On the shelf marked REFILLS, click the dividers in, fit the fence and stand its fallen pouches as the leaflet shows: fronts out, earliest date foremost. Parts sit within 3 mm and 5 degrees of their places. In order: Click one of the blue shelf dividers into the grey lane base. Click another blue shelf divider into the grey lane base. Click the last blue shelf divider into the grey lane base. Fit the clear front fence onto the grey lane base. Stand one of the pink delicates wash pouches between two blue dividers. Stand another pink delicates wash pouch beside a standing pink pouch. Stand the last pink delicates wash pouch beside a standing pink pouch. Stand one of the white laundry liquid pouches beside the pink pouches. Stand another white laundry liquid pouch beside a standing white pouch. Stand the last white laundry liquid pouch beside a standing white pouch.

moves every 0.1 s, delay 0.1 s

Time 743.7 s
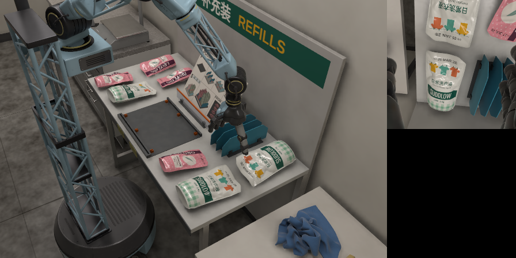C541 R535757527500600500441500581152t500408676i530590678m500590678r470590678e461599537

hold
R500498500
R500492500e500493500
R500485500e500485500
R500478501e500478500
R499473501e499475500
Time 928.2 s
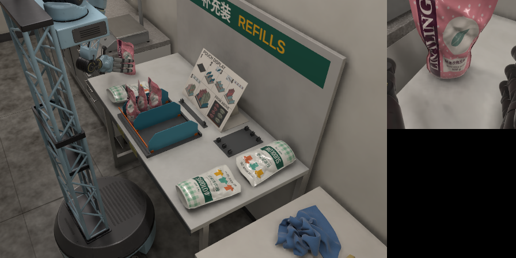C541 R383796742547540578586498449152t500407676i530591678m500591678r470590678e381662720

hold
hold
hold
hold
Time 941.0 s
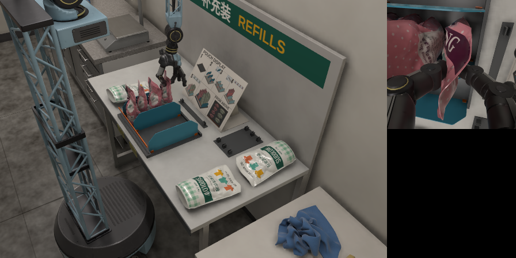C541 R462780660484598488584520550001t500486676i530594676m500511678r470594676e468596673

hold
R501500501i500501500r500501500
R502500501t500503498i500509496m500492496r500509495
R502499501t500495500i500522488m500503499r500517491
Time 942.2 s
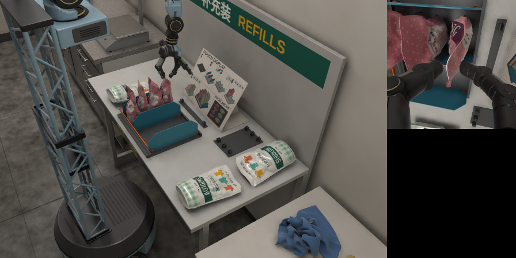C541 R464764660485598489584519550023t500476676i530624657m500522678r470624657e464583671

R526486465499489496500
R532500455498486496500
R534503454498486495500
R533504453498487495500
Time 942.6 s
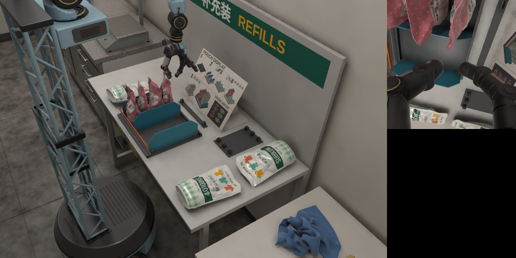C541 R474759646491599486577516562022t500476676i530624657m500522678r470624657e465575664

R532504454498487494500
R533503454499487494500
R533503454499487494500
R533503453500487494500
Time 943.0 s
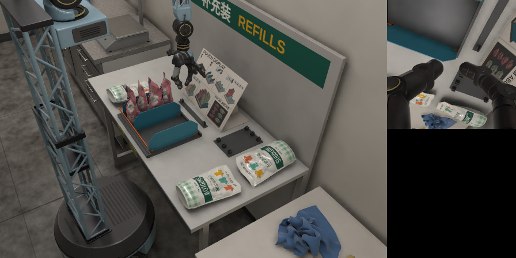C541 R487760627501599483565512575022t500476676i530624657m500522678r470624657e472577655

R533503453500487494500
R533503454500487494500
R533504454500487494500e519506458
R533504455501487494500e519506453
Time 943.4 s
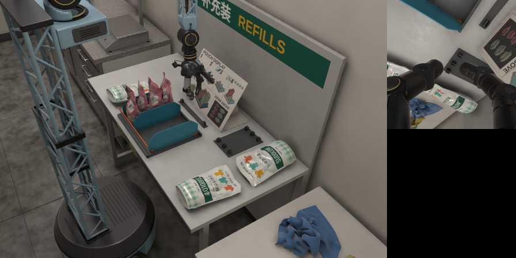C541 R501761608512598484551508586022t500476676i530624657m500521678r470624657e479579640

R533503454501488494500e517506450
R532503454501487494500
R532503454502487494500
R534504456503486494500
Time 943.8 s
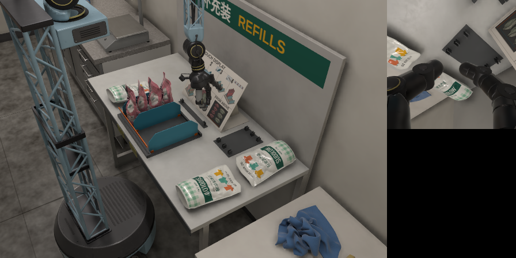C541 R514763589521597488535504594022t500476676i530624657m500521678r470624657e486582620

R537504458503485494500
R539504462503483493500
R540504468504483493500e503511440
R538505474504484494500e501514448
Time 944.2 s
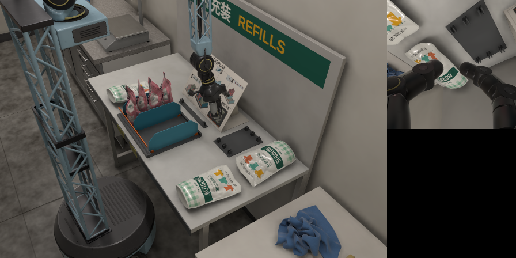C541 R529765573531595498513498599022t500476676i530624657m500521678r470624657e489585594

R536506480505484494500e500516454
R535506484505484494500e497517450
R531505487505486495500e494516446
R527504490504488496500
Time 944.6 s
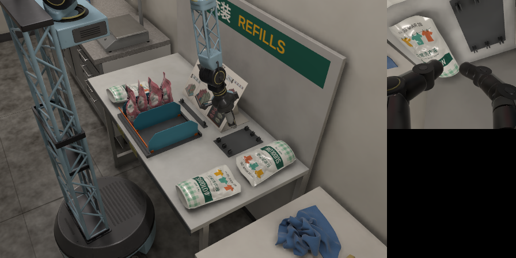C541 R543767565537592511491492599022t500476676i530624657m500521678r470624657e489591574

R524504492504489496500e491517453
R525503494504489496500e495518469
R528504493505487496500e503521492
R534506494506484496500e512529513
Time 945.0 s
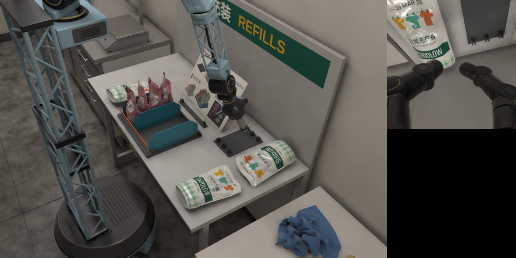C541 R554769561539590521474488596022t500476676i530624657m500521678r470624657e485598556

R540509494507481496500e514539516
R546510493506484496500e512546511
R549510490504488497500e509550506
R546509491502493498500
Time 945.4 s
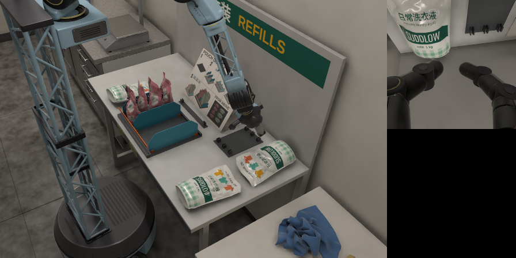C541 R570772558536585538452482586022t500476676i530624657m500521678r470624657e490612561

R540507495
R530505497
R520503496
R511502497
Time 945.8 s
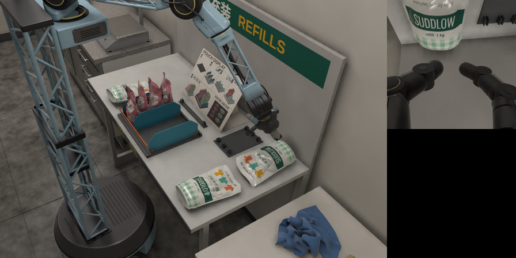C541 R585775556534585540448481583022t500476676i530624657m500521678r470624657e493629565

hold
hold
hold
hold
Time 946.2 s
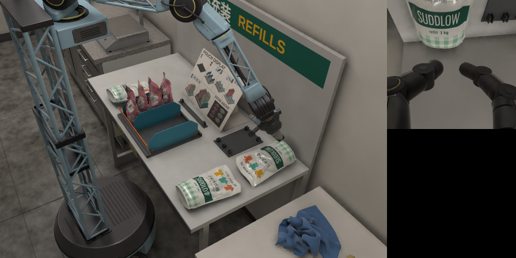C541 R587775555535585540448482584022t500476676i530624657m500521678r470624657e493632565

R500501500
R500506500e499505498
R499514501e500514497
R499522500e500522499
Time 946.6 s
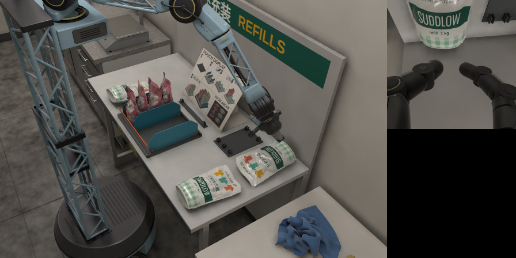C541 R587777555535585540448482584022t500476676i530624657m500521678r470624657e493632564

R500527500e500527500
R500528500e500528499
R500526500e500526500
R500521500e500521500
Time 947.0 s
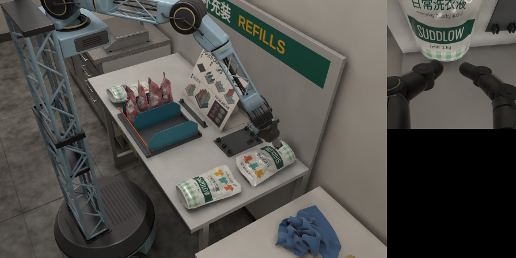C541 R587788555535585540448482584022t500476676i530624657m500521678r470624657e493643564

R500514501e500514500
Re500505500
R500500500
hold
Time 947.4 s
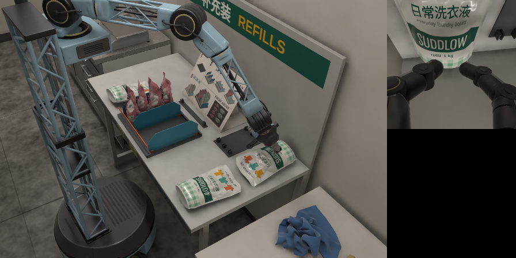C541 R587793555536584540448482584022t500476676i530624657m500521678r470624657e493649564

hold
hold
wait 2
R500500499500500499500
R501500499
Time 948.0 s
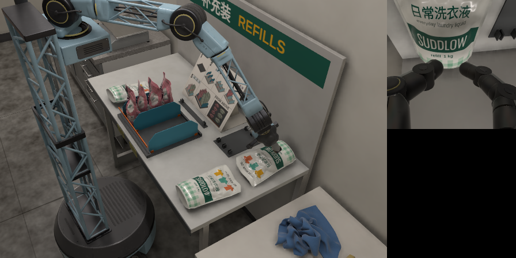C541 R587793555536585540448482584022t500476676i530624657m500521678r470624657e493649564

R502500498500500498500
R503499497500500497500
R504500495500501495500
R505500493499501495500
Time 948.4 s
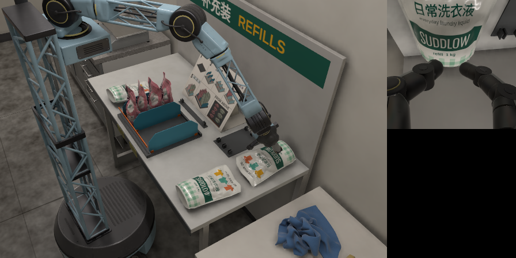C541 R588793554538583540448484584022t500476676i530624657m500521678r470624657e492649563

R505500492499501494500e498501492
R506499492499500493500e498500492
R506499490498501493500
R506499488498502493500
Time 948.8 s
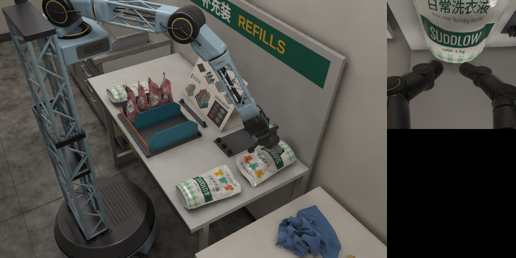C541 R590792551546580538447490584022t500476676i530624657m500521678r470624657e491649559

R505500487497502492500
R505499486497502492500
R506498483496502492500
R505499481495502492500
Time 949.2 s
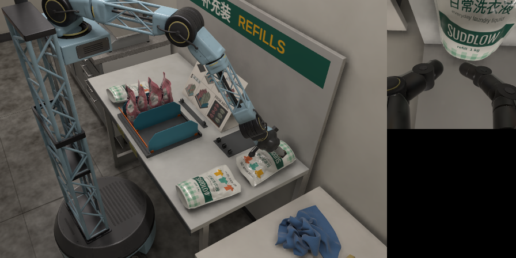C541 R593792545555577533449499586022t500476676i530624657m500521678r470624657e489649554

R504500480495503493500
R502500479495503494500
R501500478494504494500
R499500478493504495500e491498479
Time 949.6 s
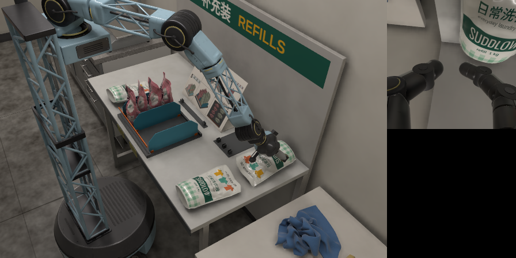C541 R594792537563574526453510588022t500476676i530624657m500521678r470624657e487649548

R498500477493504496500e490498478
R496500477493503497500e490498480
R497501478493504498500e491499482
R497502480493504499500e491501483
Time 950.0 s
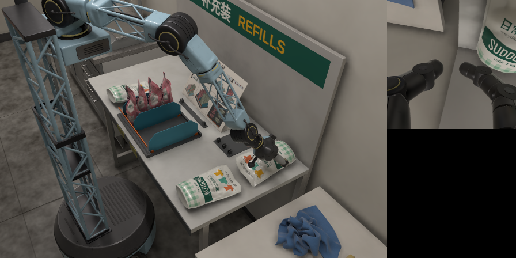C541 R594792527568572515458521588022t500476676i530624657m500521678r470624657e483649540

R498504483493505501500e492502486
R499504485493505502500e494503489
R499506489495505504500e496505491
R497507493496505505500e495505493
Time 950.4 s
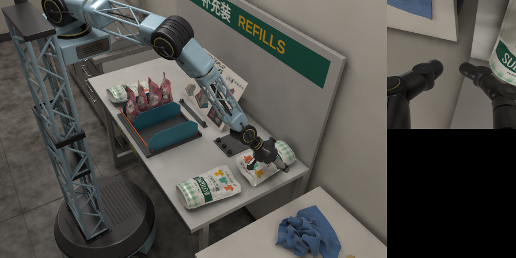C541 R593794520567574504463529588022t500476676i530624657m500521678r470624657e479649534

R497507497497505507500e496505494
R496506502499504508500e498504496
R495509508501503509500e499507498
R495508514502502509500e499505499
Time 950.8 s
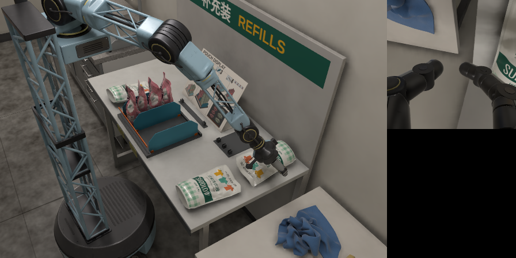C541 R591798519559580498466528590022t500476676i530624657m500521678r470624657e477652531

R496504517504500509500e499504499
R493506520505499509500
R495503524507498509500
R495500527508497508500e497506496
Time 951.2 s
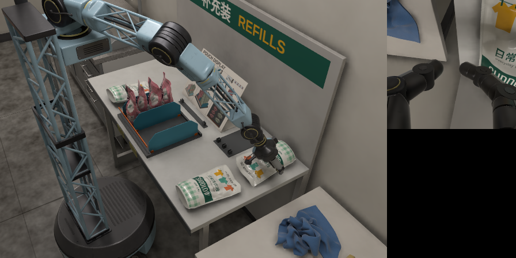C541 R589800526549587502463518591022t500476676i530624657m500521678r470624657e477654531

R495499526509496507500e497506497
R497496526509496506500e498505498
R497497527509496505500e498507497
R498494526509496503500e498505496
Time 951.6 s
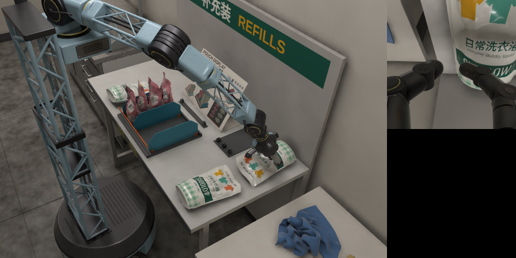C541 R587800537541590515458504591022t500476676i530624657m500521678r470624657e476655530

R499492525509495502500e498504497
R499492523509495502500e498505498
R500492522509496502500e498506498
R501492518508497501500e498504498
